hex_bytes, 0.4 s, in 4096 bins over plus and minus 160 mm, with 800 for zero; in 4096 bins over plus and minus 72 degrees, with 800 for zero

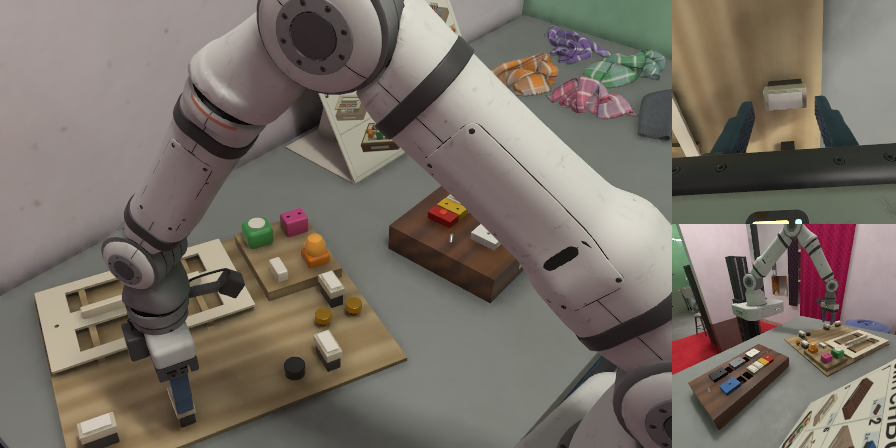R -208 718 584, 0 100 0, 43 0 -90, 59. Base. Camera 788, -1 62 78, 100 1 0

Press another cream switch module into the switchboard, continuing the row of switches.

8128198F680080080076B800800800
